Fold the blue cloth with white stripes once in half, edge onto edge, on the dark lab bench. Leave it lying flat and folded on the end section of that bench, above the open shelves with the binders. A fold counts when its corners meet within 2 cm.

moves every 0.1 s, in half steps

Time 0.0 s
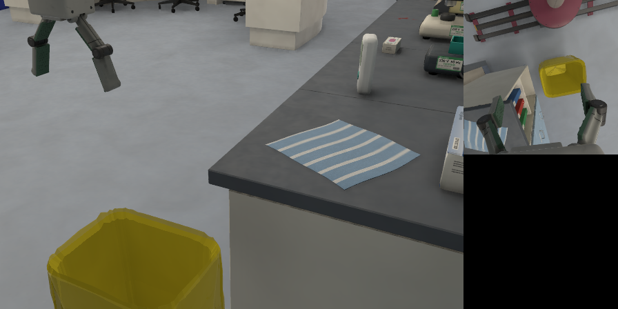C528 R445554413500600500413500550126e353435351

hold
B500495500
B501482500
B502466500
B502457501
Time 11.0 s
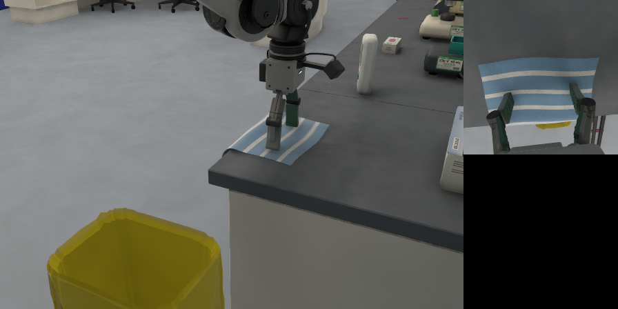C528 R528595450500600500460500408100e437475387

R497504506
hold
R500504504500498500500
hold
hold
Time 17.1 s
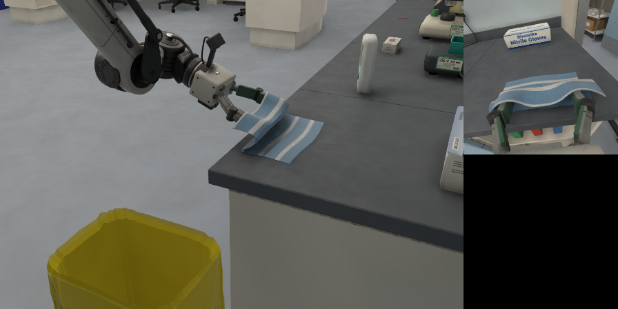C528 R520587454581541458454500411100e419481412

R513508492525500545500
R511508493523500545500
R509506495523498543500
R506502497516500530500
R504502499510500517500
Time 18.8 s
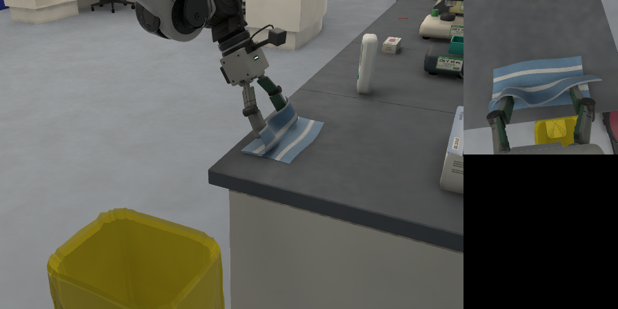C528 R524590452541588478454500411099e423468394

R506502497525500545500
R506502497525500545500
R506502497525500545500
R508502497525500545500
R509500495523500545500
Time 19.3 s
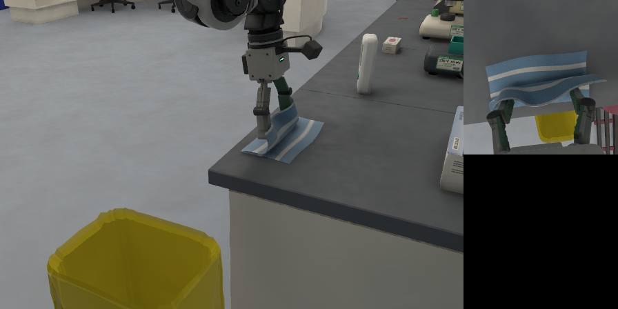C528 R525590452512599494454500411099e431470388

R509500495523500545500
R511498495523500545500
R515498492525500545500
R517496490523500543500
R515498492518500532500
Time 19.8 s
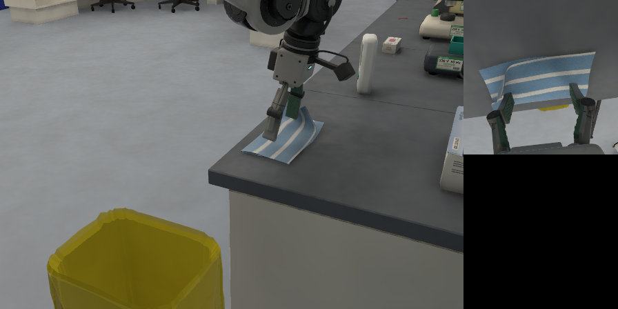C528 R527590451484598508454500411099e441478385

hold
hold
hold
hold
hold
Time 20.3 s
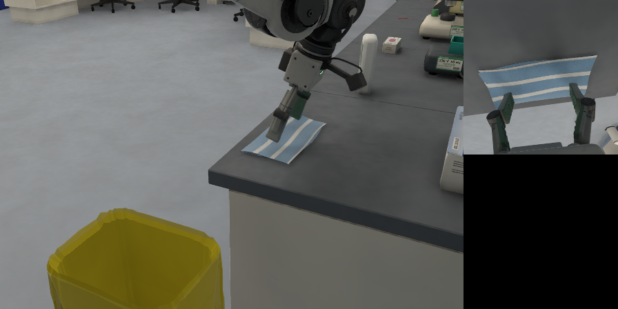C528 R529590450473595514454500411099e445481384

R499494510495500489500
R497488522489500478500
R491484541484500468500
R489486555480500463500
R486494563482500466500
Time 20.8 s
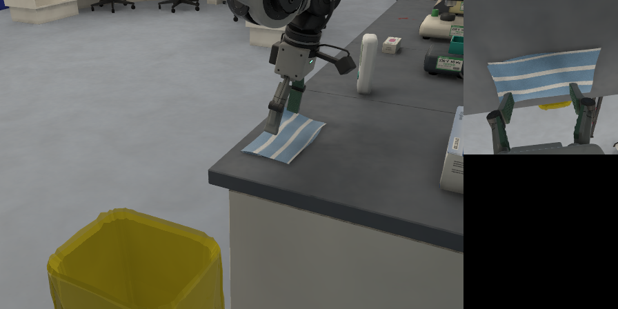C528 R528588455487599507454500411099e439478387

R486502563486500470500
R488512549490500481500
R492522533
R494526519
R493526509
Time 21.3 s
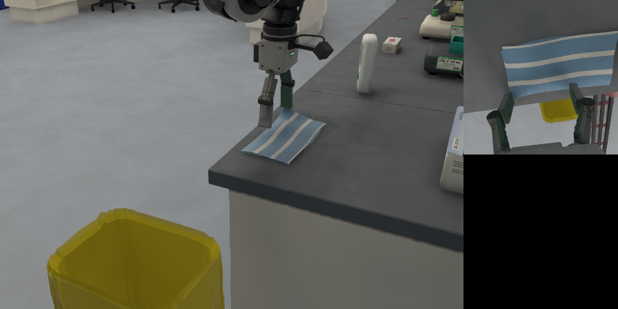C528 R526590464500600500454500411099e435478393

R493522505
R496516503
R498510502
hold
hold
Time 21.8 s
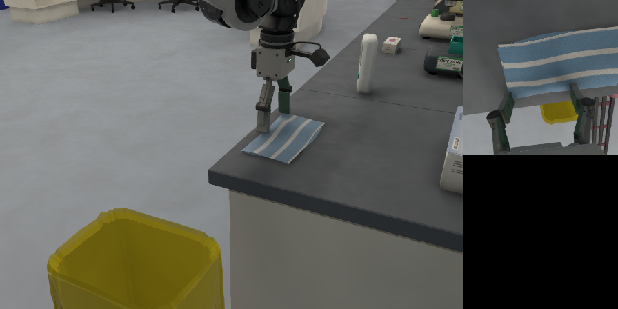C528 R525593465500600500454500411099e436479394

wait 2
R500502500
R500504502
R500506502
R500506500
R500506500
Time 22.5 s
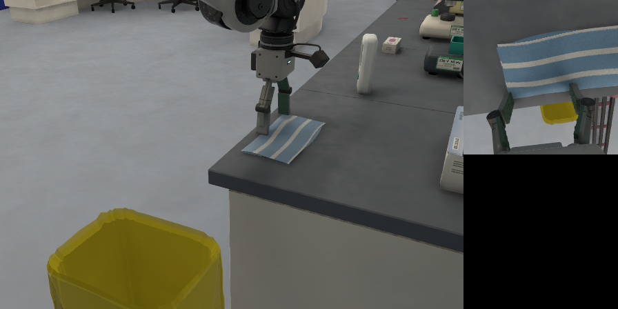C528 R525594465500600500454500411099e436479394

R500506498
R509506495
R519504490
R539504481
R552504474
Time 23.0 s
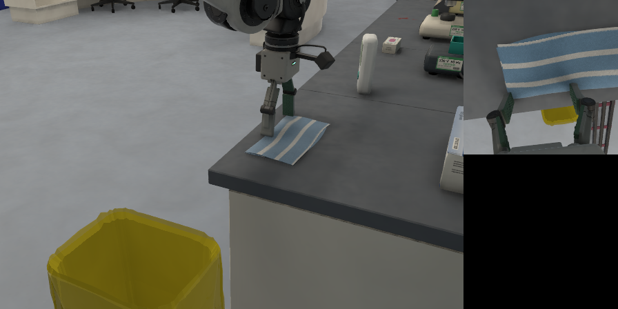C528 R528594463500600500454500411100e437480394

R552504474
R543504477
hold
R515504492
hold
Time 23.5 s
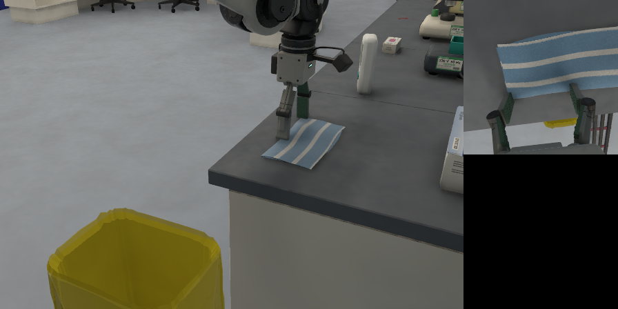C528 R534594460500600500454500411100e441483392

hold
R502504498
hold
R500498500
R500488500
R502474498500500500504
R505456489
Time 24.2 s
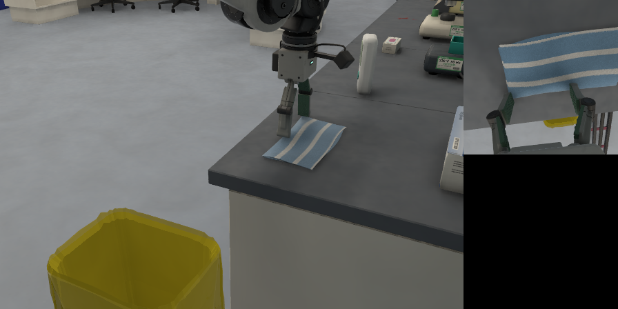C528 R535592460500600500454500411103e440483392

R511442477500500500511
R519424462
R522408452500500500508
R525396447
R525394445
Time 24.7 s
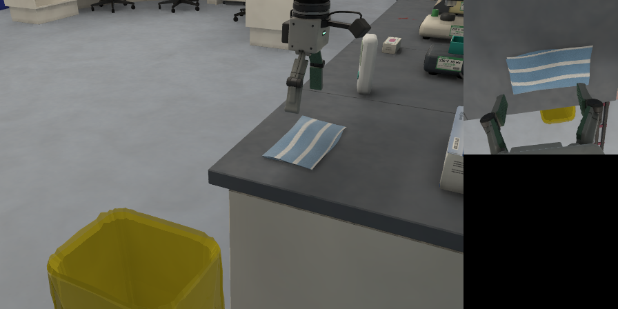C528 R539575452500600500454500411118e438476386

R525400447
R522410452
R519426460
R516442470
R510464481
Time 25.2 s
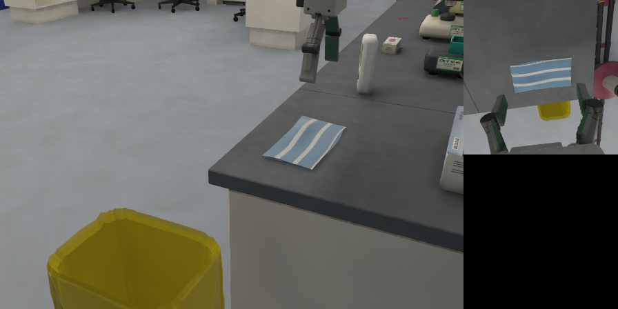C528 R543559443500600500454500411118e436470380

hold
R500492496
hold
hold
hold
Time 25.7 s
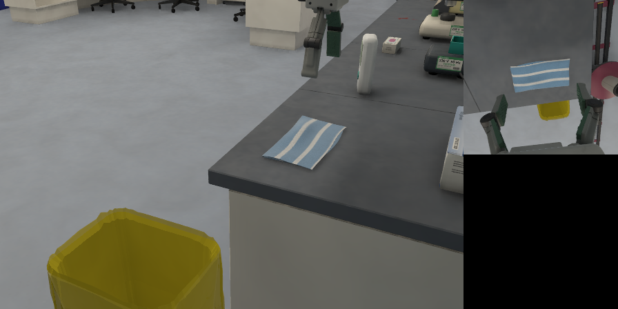C528 R543558443500600500454500411118e435469379

hold
hold
hold
hold
hold
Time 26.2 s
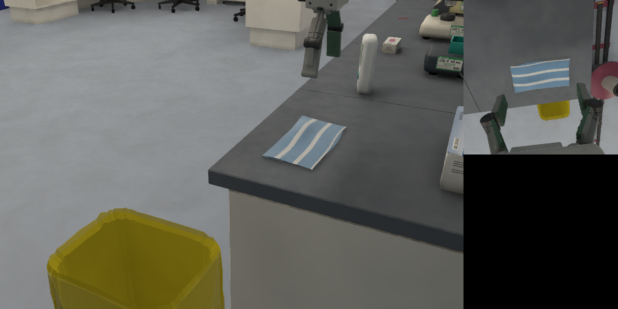C528 R543558443500600500454500411118e435469379

done
